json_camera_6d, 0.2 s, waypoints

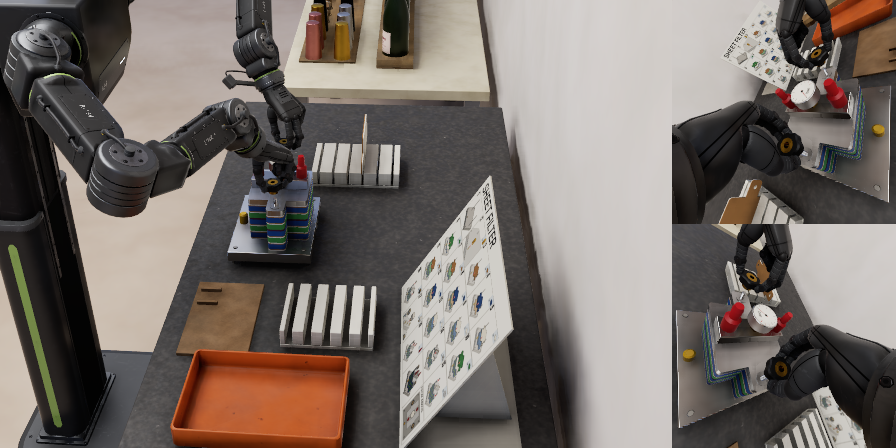R -122 -78 1737, 2 83 56, 80 -35 49, 27, tips 13 19 104, 20 58 105, 5 59 105, -8 35 47, -18 35 43. L -108 -172 1875, 1 83 56, -68 -40 61, 27, tips 13 -19 104, 20 -58 105, 6 -60 105, -9 -35 47, -18 -35 43. Base. Camera 1882, -1 -83 -56
{"right": {"position": [-0.122, -0.078, 1.737], "rotation": [-0.605, -0.437, 0.666, 0.796, -0.351, 0.493], "gripper": 0.027, "thumb": [0.013, 0.019, 0.104], "index": [0.020, 0.058, 0.105], "middle": [0.005, 0.059, 0.105], "ring": [-0.008, 0.035, 0.047], "little": [-0.018, 0.035, 0.043]}, "left": {"position": [-0.108, -0.172, 1.875], "rotation": [-0.729, 0.390, -0.563, -0.685, -0.398, 0.610], "gripper": 0.027, "thumb": [0.013, -0.019, 0.104], "index": [0.020, -0.058, 0.105], "middle": [0.006, -0.060, 0.105], "ring": [-0.009, -0.035, 0.047], "little": [-0.018, -0.035, 0.043]}, "base": [0.000, 0.000, 0.000]}

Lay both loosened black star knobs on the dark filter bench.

{"right": {"position": [-0.122, -0.081, 1.736], "rotation": [-0.607, -0.434, 0.666, 0.794, -0.356, 0.492], "gripper": 0.013, "thumb": [0.015, 0.035, 0.101], "index": [0.019, 0.049, 0.103], "middle": [0.005, 0.052, 0.103], "ring": [-0.008, 0.036, 0.047], "little": [-0.018, 0.034, 0.044]}, "left": {"position": [-0.108, -0.174, 1.873], "rotation": [-0.728, 0.387, -0.566, -0.686, -0.388, 0.616], "gripper": 0.012, "thumb": [0.015, -0.035, 0.100], "index": [0.020, -0.051, 0.104], "middle": [0.005, -0.051, 0.102], "ring": [-0.008, -0.035, 0.048], "little": [-0.018, -0.035, 0.043]}, "base": [0.000, 0.000, 0.000]}
